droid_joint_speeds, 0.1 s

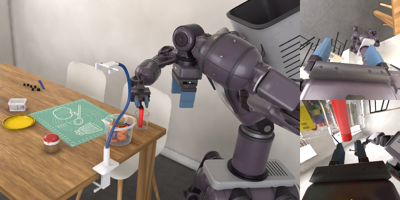R joints 56 80 -44 123 -23 34 -95, 555 -142 135, -4 98 -19, -100 -4 0, 34. L joints 115 110 -52 124 -59 106 -132, 520 362 390, -1 0 -100, 0 -100 0, 94. Torso joints 104. Camera 770 1186 741, -17 -90 -40, -99 15 8

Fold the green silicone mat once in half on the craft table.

[0.84, 0.16, -0.45, -0.26, -0.33, 0.31, 0.51, 0.64, 0.00, 0.01, 0.00, 0.01, 0.01, 0.00, 0.01, 0.00, 0.002]
